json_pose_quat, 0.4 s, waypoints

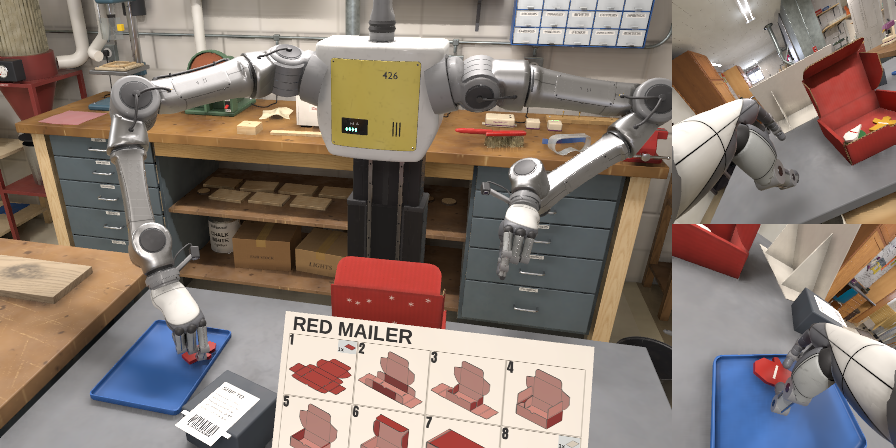R 660 -233 859, 2 2 -100, 59 81 2, 14, tips 16 29 122, 18 71 124, 7 48 68, -11 46 61. L 392 335 988, 42 -15 -89, -91 -7 -42, 34, tips 13 -16 134, 16 -86 136, 7 -47 81, -11 -44 72. Base. Camera 1429 289 1568, -86 -26 -43, -28 96 -1
{"right": {"position": [0.660, -0.233, 0.859], "rotation": [0.004, 0.310, 0.951, 0.012], "gripper": 0.014, "thumb": [0.016, 0.029, 0.122], "index": [0.018, 0.071, 0.124], "middle": [0.007, 0.048, 0.068], "ring": [-0.011, 0.046, 0.061]}, "left": {"position": [0.392, 0.335, 0.988], "rotation": [0.097, -0.702, 0.674, -0.210], "gripper": 0.034, "thumb": [0.013, -0.016, 0.134], "index": [0.016, -0.086, 0.136], "middle": [0.007, -0.047, 0.081], "ring": [-0.011, -0.044, 0.072]}, "base": [0.000, 0.000, 0.000]}

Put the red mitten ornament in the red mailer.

{"right": {"position": [0.660, -0.233, 0.876], "gripper": 0.000, "thumb": [0.016, 0.036, 0.121], "index": [0.019, 0.064, 0.121], "ring": [-0.011, 0.045, 0.061]}, "left": {"thumb": [0.013, -0.017, 0.134]}}
